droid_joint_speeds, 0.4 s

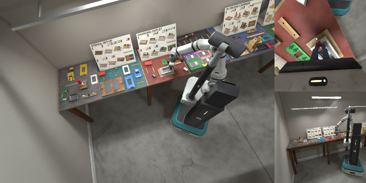R joints -79 15 120 0 45 161, 139 423 49, 0 0 -100, -99 -14 0, 13. Torso joints 372. Base. Camera -715 314 1226, 36 25 -90, 40 -91 -9

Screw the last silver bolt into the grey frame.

[-0.01, 0.00, 0.01, -0.02, -0.01, -2.04, 0.89, 0.000, 0.000, 0.000, 0.000]
